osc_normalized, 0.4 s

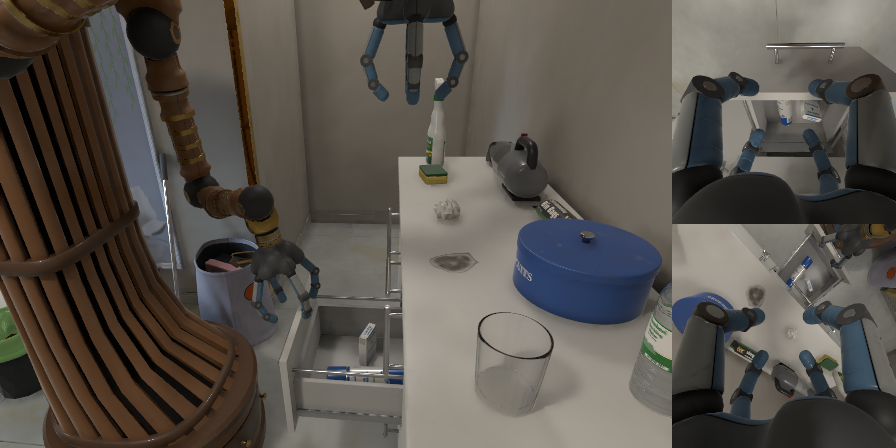R 726 -69 773, 0 0 -100, 0 100 0, 80, tips 0 -50 179, 49 0 179, 0 50 179, -50 0 179. L 452 -14 253, 23 -2 -97, -68 72 -17, 98, tips 0 59 179, 59 0 178, 0 -59 179, -59 0 179. Camera 693 -839 869, -13 90 -42, 99 13 -4

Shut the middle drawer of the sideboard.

[-0.002, 0.003, 0.001, 0.000, 0.000, 0.000, 0.19, 0.000, 0.000, 0.000, 0.000, 0.000, 0.000, 0.000, 0.000, 0.000, 0.000, 0.000, 0.000, -0.423, 0.023, -0.313, 0.034, -0.076, 0.030, 0.00, 0.000, 0.000, 0.000, 0.000, 0.000, 0.000, 0.000, 0.000, 0.000, 0.000, 0.000, 0.000]
